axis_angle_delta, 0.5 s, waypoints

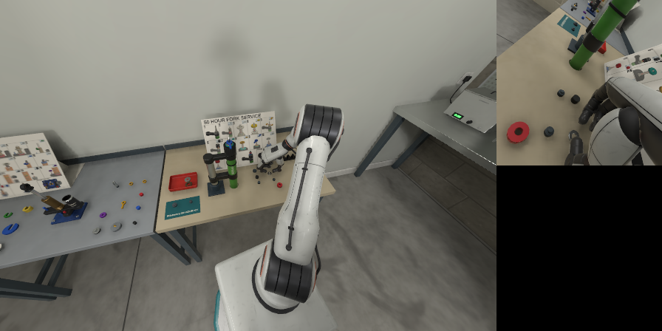R 547 -234 774, 0 0 -100, 36 93 0, 13, tips 24 42 154, 24 91 157, 9 61 105, -14 57 94, -30 55 84. Base. Head -23 48. Camera 14 124 1521, 62 -26 -74, -39 -92 0

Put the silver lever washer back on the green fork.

position: 0.0 0.0 -1.5; rotation: -0.36 -0.93 0.00 0.4; gripper: 1.2; thumb: 0.0 0.2 0.0; index: 0.0 -0.2 0.0; middle: 0.0 0.0 0.0; ring: 0.0 0.0 0.0; little: 0.0 0.0 0.0
base: 0.0 0.0 0.0
